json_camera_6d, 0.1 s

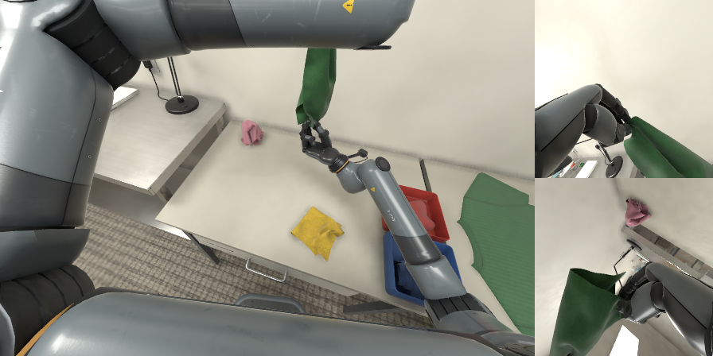R 131 -169 545, -39 -82 -43, -68 -6 73, 0, tips 18 44 121, 24 55 123, 6 47 123, -13 41 58. L 116 -339 373, -9 5 99, 14 99 -4, 0, tips 17 -42 122, 24 -57 124, 6 -58 125, -13 -51 121. Base. Head 6 52. Camera 1419, 0 -62 -79
{"right": {"position": [0.131, -0.169, 0.545], "rotation": [0.625, -0.573, 0.530, -0.678, -0.061, 0.733], "gripper": 0.000, "thumb": [0.018, 0.044, 0.121], "index": [0.024, 0.055, 0.123], "middle": [0.006, 0.047, 0.123], "ring": [-0.013, 0.041, 0.058]}, "left": {"position": [0.116, -0.339, 0.373], "rotation": [0.986, -0.132, 0.098, 0.136, 0.990, -0.040], "gripper": 0.000, "thumb": [0.017, -0.042, 0.122], "index": [0.024, -0.057, 0.124], "middle": [0.006, -0.058, 0.125], "ring": [-0.013, -0.051, 0.121]}, "base": [0.000, 0.000, 0.000], "head": [0.104, 0.908]}

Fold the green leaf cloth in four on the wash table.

{"right": {"position": [0.131, -0.169, 0.545], "rotation": [0.625, -0.573, 0.530, -0.677, -0.061, 0.733], "gripper": 0.000, "thumb": [0.022, 0.071, 0.106], "index": [0.023, 0.040, 0.116], "middle": [0.006, 0.033, 0.114], "ring": [-0.013, 0.042, 0.057]}, "left": {"position": [0.116, -0.339, 0.373], "rotation": [0.986, -0.132, 0.098, 0.136, 0.990, -0.040], "gripper": 0.000, "thumb": [0.021, -0.072, 0.106], "index": [0.022, -0.038, 0.116], "middle": [0.006, -0.046, 0.119], "ring": [-0.013, -0.051, 0.121]}, "base": [0.000, 0.000, 0.000], "head": [0.102, 0.907]}
